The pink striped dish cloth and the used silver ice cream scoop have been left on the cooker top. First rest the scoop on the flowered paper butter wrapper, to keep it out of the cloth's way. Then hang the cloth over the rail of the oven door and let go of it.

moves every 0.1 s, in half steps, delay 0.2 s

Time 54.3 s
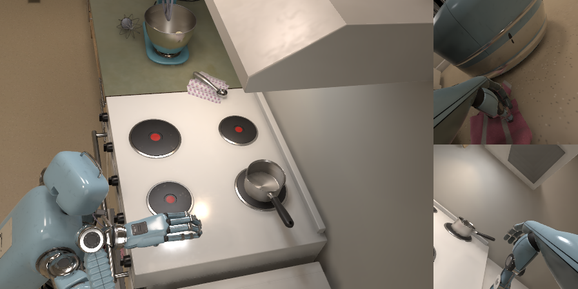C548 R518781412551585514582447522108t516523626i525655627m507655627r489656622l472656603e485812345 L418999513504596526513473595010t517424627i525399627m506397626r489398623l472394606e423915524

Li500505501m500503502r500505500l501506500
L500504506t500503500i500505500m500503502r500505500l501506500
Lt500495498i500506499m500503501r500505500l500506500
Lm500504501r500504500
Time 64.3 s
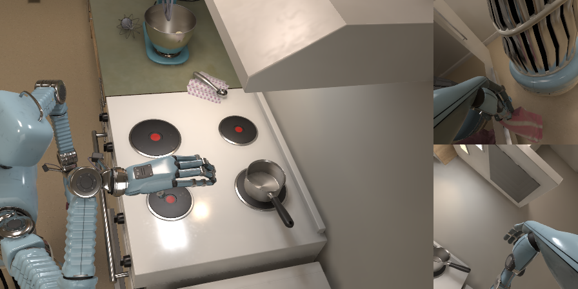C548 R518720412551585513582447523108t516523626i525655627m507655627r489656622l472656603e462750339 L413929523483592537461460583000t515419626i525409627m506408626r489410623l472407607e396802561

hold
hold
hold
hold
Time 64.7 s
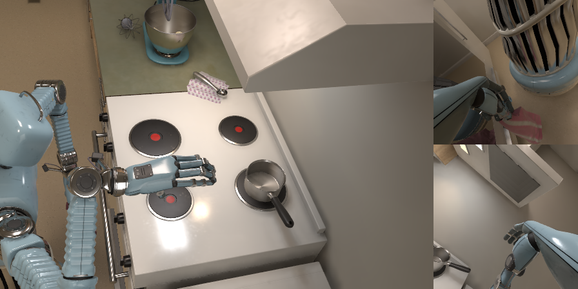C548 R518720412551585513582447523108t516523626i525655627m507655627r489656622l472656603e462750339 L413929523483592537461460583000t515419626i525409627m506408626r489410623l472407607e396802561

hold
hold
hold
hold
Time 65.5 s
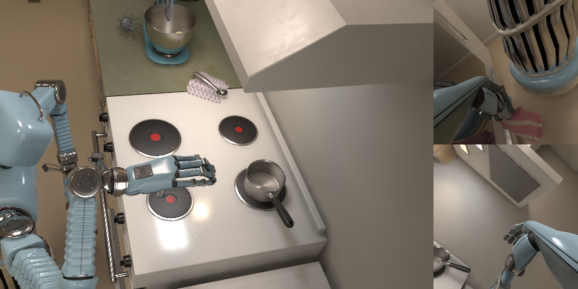C548 R518720412551585513582447523108t516523626i525655627m507655627r489656622l472656603e462750339 L413929523483592537461460583000t515419626i525409627m506408626r489410623l472407607e396802561

hold
hold
hold
hold
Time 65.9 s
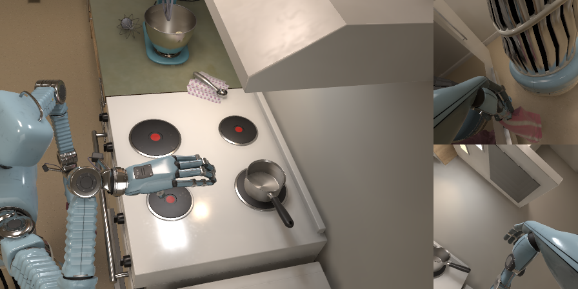C548 R518720412551585513582447523108t516523626i525655627m507655627r489656622l472656603e462750339 L413929523483592537461460583000t515419626i525409627m506408626r489410623l472407607e396802561

hold
hold
hold
L498484499500498503500
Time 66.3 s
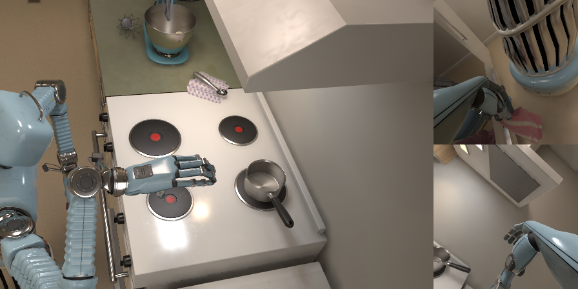C548 R518720412551585513582447523108t516523626i525655627m507655627r489656622l472656603e462750339 L413929523483592537461460583000t515419626i525409627m506408626r489410623l472407607e396802561

L496464499500494506500
L493444499500490506500
L489428498502488507500
L488412495501486508500
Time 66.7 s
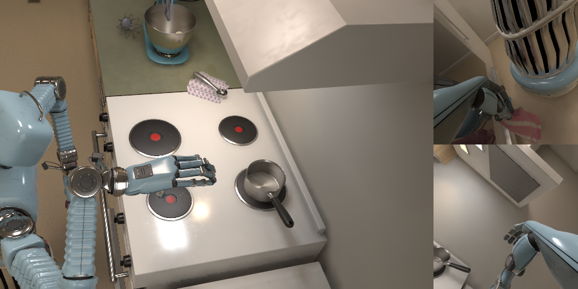C548 R518720412551585513582447523108t516523626i525655627m507655627r489656622l472656603e462750339 L412923523480591536460458581000t515419626i525409627m506408626r489410623l472407607e396799562

L487400497501484511500e498402509
L486394498500482513500e502398501
Re498500499 L486394498500482513500e483396496
L484394497502482513500e448408487
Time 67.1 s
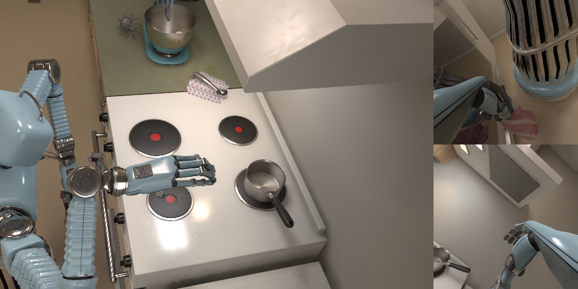C548 R518720412551585513582447523108t516523626i525655627m507655627r489656622l472656603e462750339 L409900523469589534453454576000t515419626i525409627m506408626r489410623l472407607e391776564

L485396495501480514500e406424480
L485394493498482514500
L485392495496484510500
L496392499495488506500
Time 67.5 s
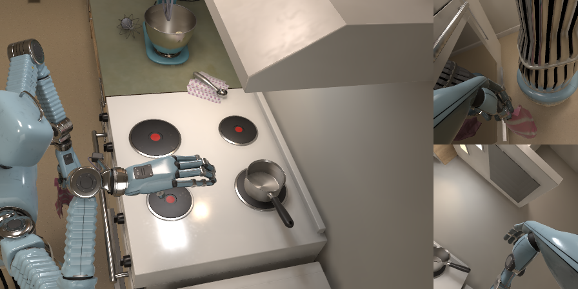C548 R518720412551585513582447523108t516523626i525655627m507655627r489656622l472656603e462750338 L406880522458586530447450569000t515419626i525409627m506408627r489410623l472407607e380762562

L504392501489494504500
L516392503484500497500
L524394505479506490500
L532396506475510486500
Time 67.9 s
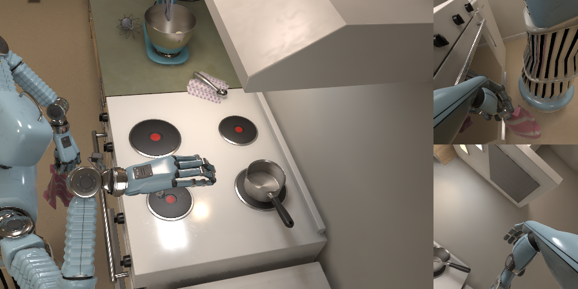C548 R518720412551585513582447523108t516523626i525655627m507655627r489656622l472656603e462750338 L406856521454586522444453568000t515418626i525409627m506408627r489410623l472407607e355752551

L536396507472512484500
L539396507472512484500e486524498
L539398507472512484500e501526508
L539398510472512484500e513522516
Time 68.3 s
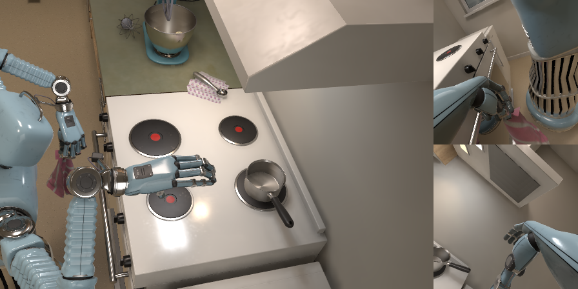C548 R518720412551585513582447523108t516523626i525655627m507655627r489656622l472656603e462750338 L413834521466594509445473579000t514418625i525409628m506407627r489410623l472407607e344753543

L539398510472512484500e519520521
L540398508473510482500e524516524
L540400508475508483500
L540400506480500483500
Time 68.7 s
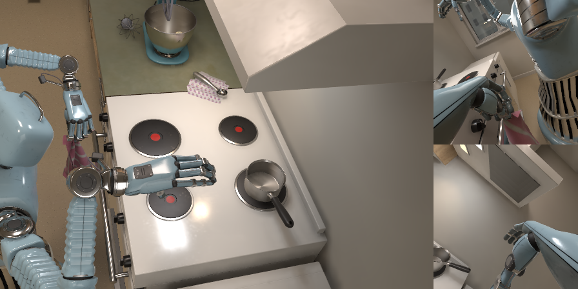C548 R518720412551585513582447523108t516523626i525655627m507655627r489656622l472656603e462750338 L423809522481598489451500587000t514418625i525409628m506407627r489410623l472407607e346759547

L543400503486492483500
L543404500494482482500
L543410500502472483500
L540418500505466485500
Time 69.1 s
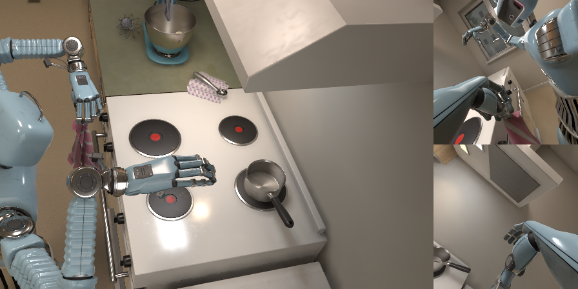C548 R518720412551585513582447523108t516523626i525655627m507655627r489656622l472656603e462750338 L431790522492598479450514585000t514418625i525409628m506407627r489410623l472407607e349759549

L538422499506466487500e491506495
L533424502506466487500e497514500
L526424504503468487500e497510500
L518428510502468489500e494504498
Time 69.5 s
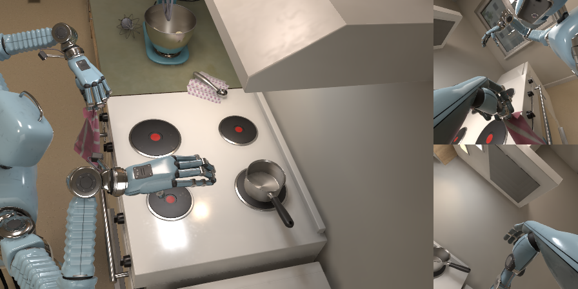C548 R518720412551585513582447523108t516523626i525655627m507655627r489656622l472656603e462750338 L440773522506598484432516572000t514418625i525409628m506407627r489410623l472407607e347760548

L511430515502470489500e497506500
L506432518499472489500e500510503
L501432520498472490500e502502501
L497436521497474492500
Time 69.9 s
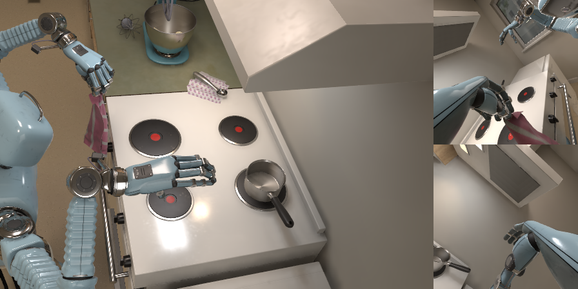C548 R518720412551585513582447523108t516523626i525655627m507655627r489656622l472656603e462750338 L444755526519598489418522553000t514418625i525409628m506407627r489410623l472407607e347762548

L497436521497474492500
L499436523497474492500
L497438521497474492500
L496442520497476492500
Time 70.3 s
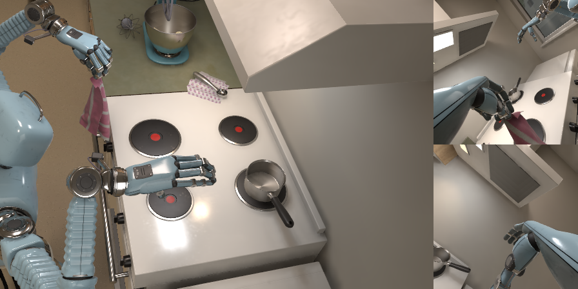C548 R518720412551585513582447523108t516523626i525655627m507655627r489656622l472656603e462750338 L444743530525596491411527537000t514418625i525409628m506407627r489410623l472407607e347760548

L497446519497478492500
L498458514497482495500
L499472507498488496500
L500488503
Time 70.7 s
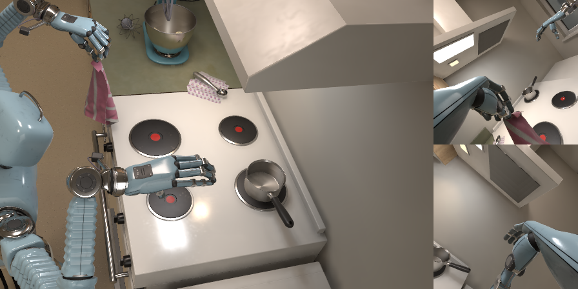C548 R518720412551585513582447523108t516523626i525655627m507655627r489656622l472656603e462750338 L444730535532594493408533520000t514418625i525409628m506407627r489410623l472407607e348757548

L499496502
hold
hold
hold
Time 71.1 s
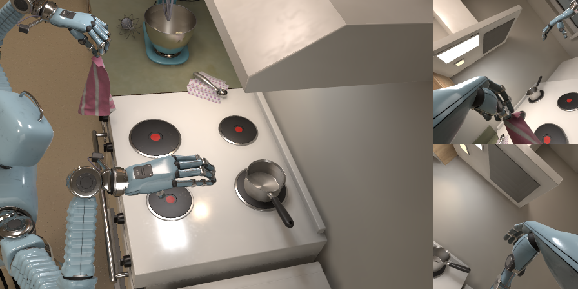C548 R518720412551585513582447523108t516523626i525655627m507655627r489656622l472656603e462750338 L444728535533594494407534516000t514418625i525409628m506407627r489410623l472407607e349756548

hold
L500500500
hold
hold
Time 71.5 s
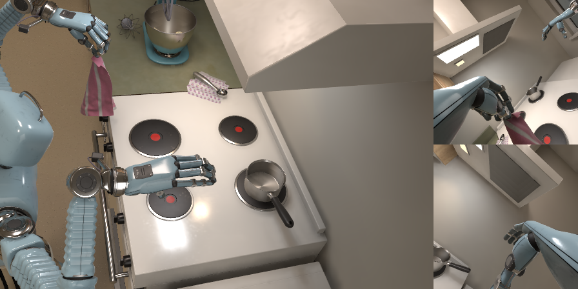C548 R518720412551585513582447523108t516523626i525655627m507655627r489656622l472656603e462750338 L444728535533594494407534516000t514418625i525409628m506407627r489410623l472407607e348756548

hold
hold
hold
hold
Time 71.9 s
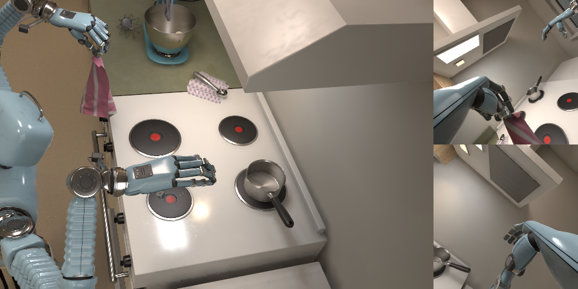C548 R518720412551585513582447523108t516523626i525655627m507655627r489656622l472656603e462750338 L444728535533594494407534516000t514418625i525409628m506407627r489410623l472407607e348756548

hold
hold
hold
hold
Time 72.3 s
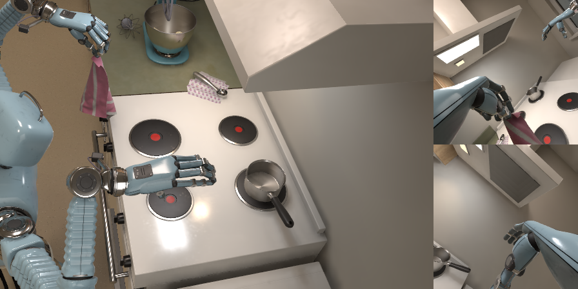C548 R518720412551585513582447523108t516523626i525655627m507655627r489656622l472656603e462750338 L444728535533594494407534516000t514418625i525409628m506407627r489410623l472407607e348756548

hold
hold
hold
hold
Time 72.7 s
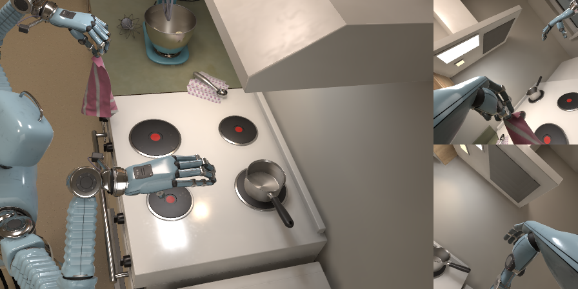C548 R518720412551585513582447523108t516523626i525655627m507655627r489656622l472656603e462750338 L444728535533594494407534516000t514418625i525409628m506407627r489410623l472407607e348756548

hold
hold
hold
hold
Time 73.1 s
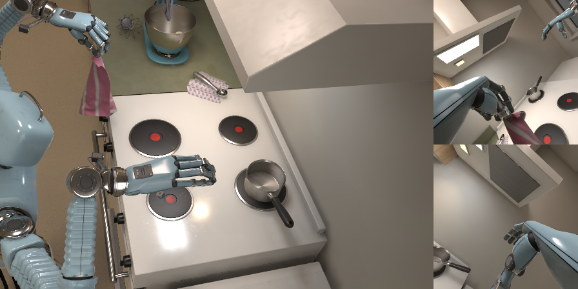C548 R518720412551585513582447523108t516523626i525655627m507655627r489656622l472656603e462750338 L444728535533594494407534516000t514418625i525409628m506407627r489410623l472407607e348756548

hold
hold
hold
hold
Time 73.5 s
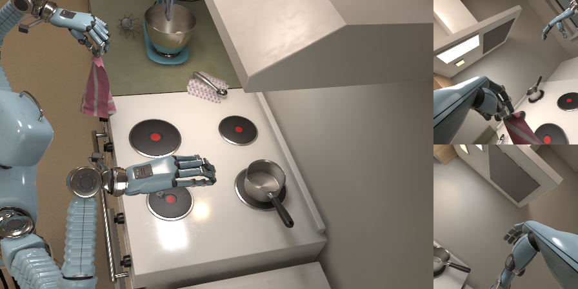C548 R518720412551585513582447523108t516523626i525655627m507655627r489656622l472656603e462750338 L444728535533594494407534516000t514418625i525409628m506407627r489410623l472407607e348756548

hold
hold
hold
hold
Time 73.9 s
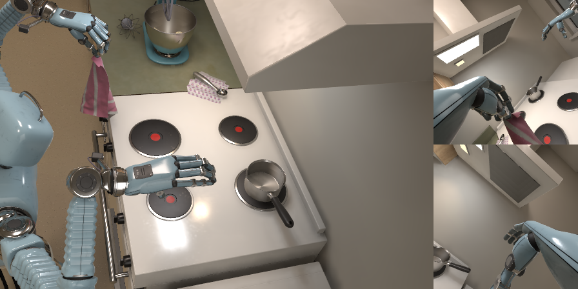C548 R518720412551585513582447523108t516523626i525655627m507655627r489656622l472656603e462750338 L444728535533594494407534516000t514418625i525409628m506407627r489410623l472407607e348756548

hold
hold
hold
hold
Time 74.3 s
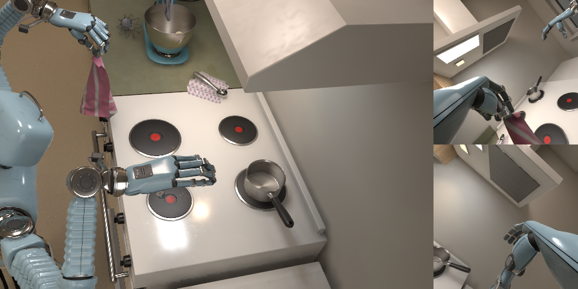C548 R518720412551585513582447523108t516523626i525655627m507655627r489656622l472656603e462750338 L444728535533594494407534516000t514418625i525409628m506407627r489410623l472407607e348756548

hold
L501502498500494500500
L501502498500488503500
L503502497500486506500
L503504497499484507500
L503506497499482507500
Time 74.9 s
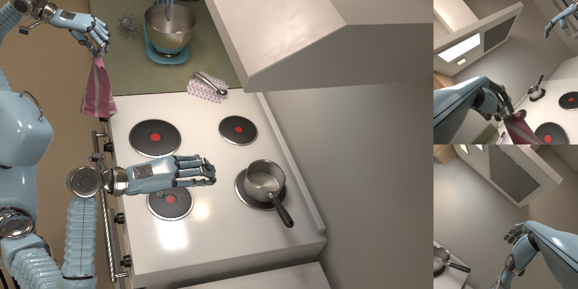C548 R518720412551585513582447523108t516523626i525655627m507655627r489656622l472656603e462750338 L444728535533594495406533512000t514418625i525409628m506407627r489410623l472407607e348755548

L503504497500482506500
L503504497500484506500
L503504497500484506500
L503504497500482506500
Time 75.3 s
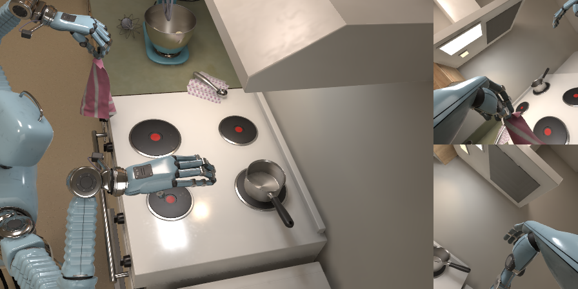C548 R518720412551585513582447523108t516523626i525655627m507655627r489656622l472656603e462750338 L445730535528596499404528500000t514417625i525409628m506407627r489410623l472407607e348753547

L503504497500482506500e515488505
L503504497499482507500
L504506498499484507500
L504508498499484507500
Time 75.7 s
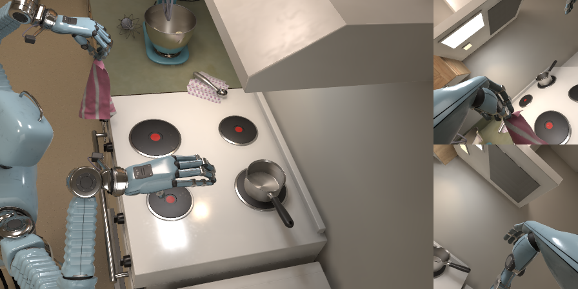C548 R518720412551585513582447523108t516523626i525655627m507655627r489656622l472656603e462750338 L445731535524597502404524487000t514417625i525409628m506407627r489410623l472407607e350750547

L503508497500484506500
L503508497499486504500
L504510498499486504500
L503512500499486504500
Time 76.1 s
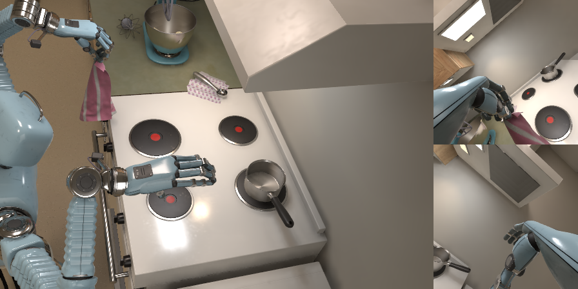C548 R518720412551585513582447523108t516523626i525655627m507655627r489656622l472656603e462750338 L446732534518598504405519475000t514417625i525409628m506407627r489410623l472407607e353747548

L503512500499486504500
L503512500496488505500
L504512498496488505500
L504512498499488504500
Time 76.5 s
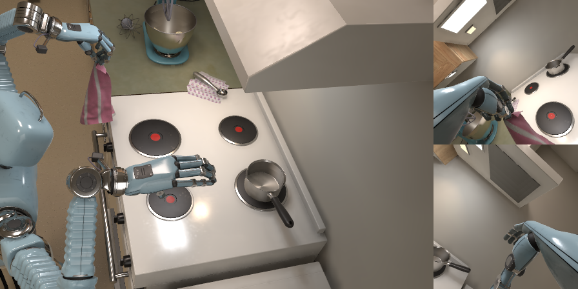C548 R518720412551585513582447523108t516523626i525655627m507655627r489656622l472656603e462750338 L446735534515599505408516464000t514417625i525409628m506407627r489410623l472407607e356745548

L503512500499486504500
L503512500496486505500
L503514500498488506500
L504514501499488504500
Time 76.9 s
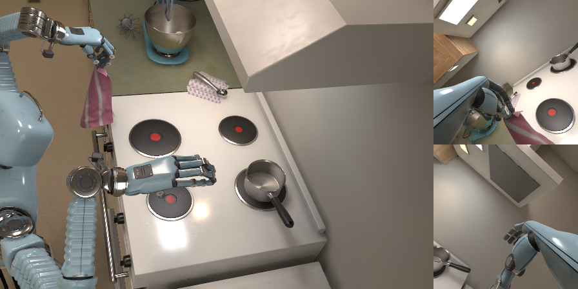C548 R518720412551585513582447523108t516523626i525655627m507655627r489656622l472656603e462750338 L447738534511599504411512455000t514417625i525409628m506407627r489410623l472407607e359743549

L503512500499486504500
L503512500499486504500e510486495
L506512500496488505500e507484492
L510514501496488505500e500480487
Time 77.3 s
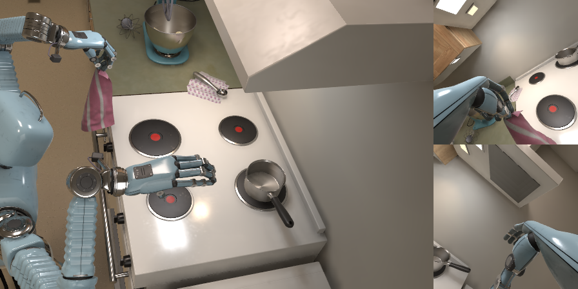C548 R518720412551585513582447523108t516523626i525655627m507655627r489656622l472656603e462750338 L448741534507600504416508446000t514417625i525409628m506407627r489410623l472407607e361741548

L516516503499488504500
L524516505499492502500
L533514507
L536514510500498500500
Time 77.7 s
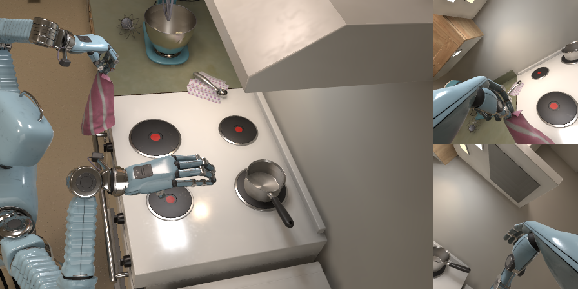C548 R518720412551585513582447523108t516523626i525655627m507655627r489656622l472656603e462750339 L451744535503600502422504438000t514417625i525409628m506407628r489410623l472407607e362735545

L536514510
L538512509
L538512511
L536512510
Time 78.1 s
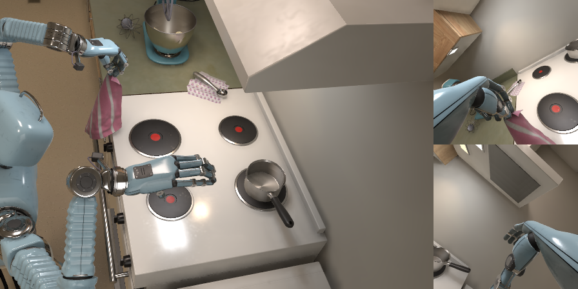C548 R518720412551585513582447523108t516523626i525655627m507655627r489656622l472656603e462750339 L458747536502600502423503437000t514417625i525409628m506407628r489410623l472407607e364732543

L536512510
L536512510
L536512510
L536512510
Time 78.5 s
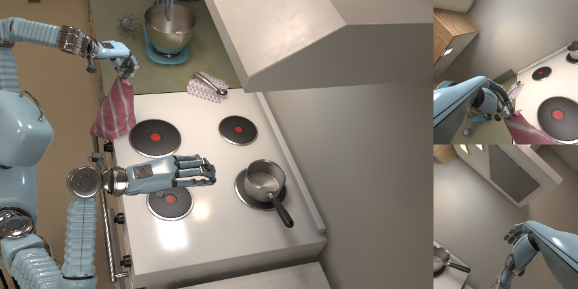C548 R518720412551585513582447523108t516523626i525655627m507655627r489656622l472656603e462750338 L466750539502600502423503437000t514417625i525409628m506407628r489410623l472407607e368728541

L536512510
L532510509
L526508507e519498503
L515504505e512504508
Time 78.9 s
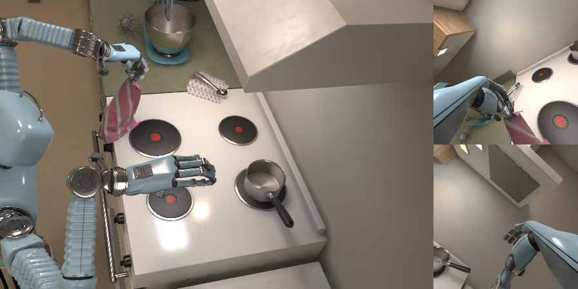C548 R518720412551585513582447523108t516523626i525655627m507655627r489656622l472656603e462750338 L474753541502600502422503437000t514417625i525409628m506407628r489410623l472407607e372724539

Le502504504
hold
hold
hold
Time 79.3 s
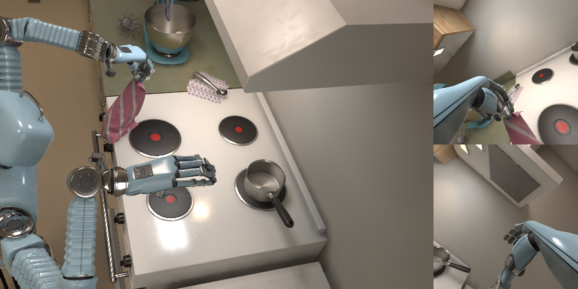C548 R518720412551585513582447523108t516523626i525655627m507655627r489656622l472656603e462750338 L478754542502600502422503437000t514417625i525409628m506407628r489410623l472407607e375724539

L500500500
hold
hold
hold
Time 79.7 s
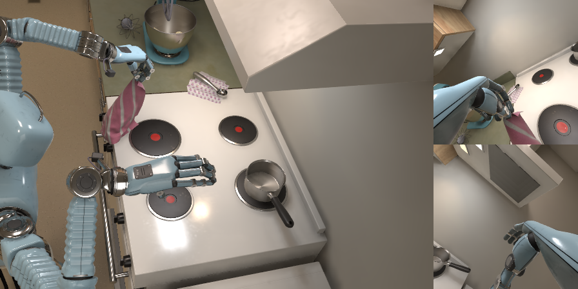C548 R518720412551585513582447523108t516523626i525655627m507655627r489656622l472656603e462750339 L478754542503600502422503437000t514417625i525409628m506407628r489410623l472407607e375724539

hold
hold
hold
hold
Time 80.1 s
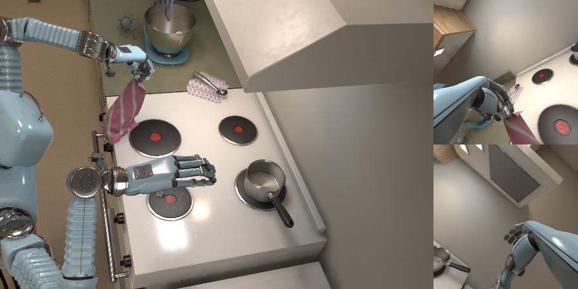C548 R518720412551585513582447523108t516523626i525655627m507655627r489656622l472656603e462750339 L478754542503600502422503437000t514417625i525409628m506407628r489410623l472407607e375724539

hold
L497514500500506500500
L496528499500510500500
L496536502499512502500
L496540502499512502500
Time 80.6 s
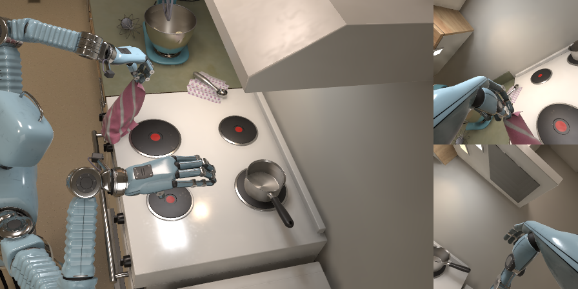C548 R518720412551585513582447523108t516523626i525655627m507655627r489656622l472656603e462750339 L477756542503600502421503439000t514417625i525409628m506407628r489410623l472407607e374725540

L494540500499514502500
L494540500499514502500
L494540500499514502500
L496540499499514504500e547618567
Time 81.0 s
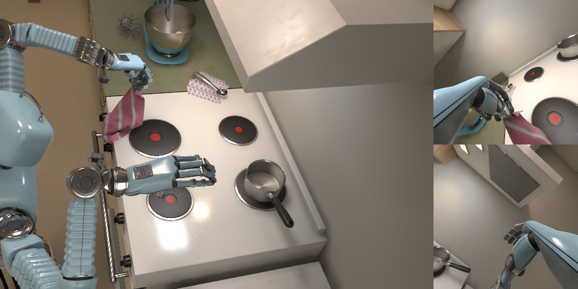C548 R518720412551585514582447523108t516523626i525655627m507655627r489656622l472656603e462750338 L476765542502600501415502447000t514417625i525409628m506407628r489410623l472407607e374735548

L496540499499514504500e558628558
L494540500500514503500e541608535
L490536502500512503500
L490530499500512503500
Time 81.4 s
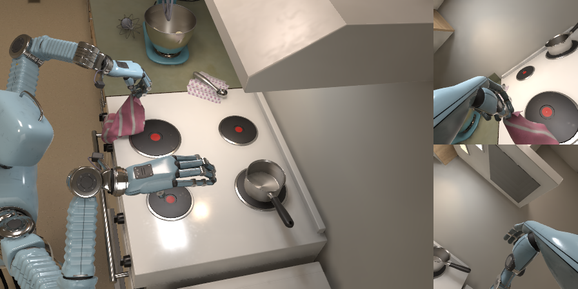C548 R518720412551585513582447523108t516523626i525655627m507655627r489656622l472656603e462750338 L476774542501600500410501457000t514417625i525409628m506407628r489410623l472407607e382758561

L490528499497514503500
L487526500497514503500
L487524500500514503500
L489522498500514503500
